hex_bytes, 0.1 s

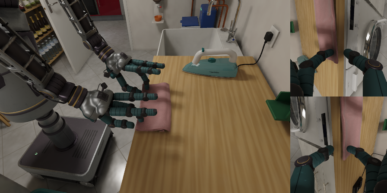R -107 573 441, 74 68 0, 67 -73 -13, 44, tips 0 -31 232, 37 163 208, 0 41 235, -37 163 208. L -72 571 660, 65 67 -35, -68 72 13, 33, tips 0 32 232, 37 -164 206, 0 -29 235, -37 -162 209. Camera 1489, -6 69 72, 100 9 0

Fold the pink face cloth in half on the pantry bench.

7FD7F27FD74F8037E7CD48008188008008008008008008008008008008068117ED8A080F821E288007EB803800800800800815800800800800
